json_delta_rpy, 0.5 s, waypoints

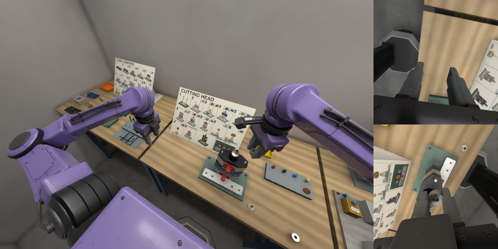R 431 -55 270, 0 -1 -100, -83 -55 0, 25. L 336 335 200, 0 0 -100, 100 0 0, 42. Base. Camera 120 39 650, 59 33 -73, 49 -87 0

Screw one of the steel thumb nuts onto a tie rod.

{"right": {"position": {"x": -0.5, "y": 0.1, "z": -45.6}, "rotation": {"roll": 0.1, "pitch": -0.1, "yaw": 0.1}, "grip": 0.14}, "left": {"position": {"x": -0.4, "y": 0.0, "z": 0.0}}}
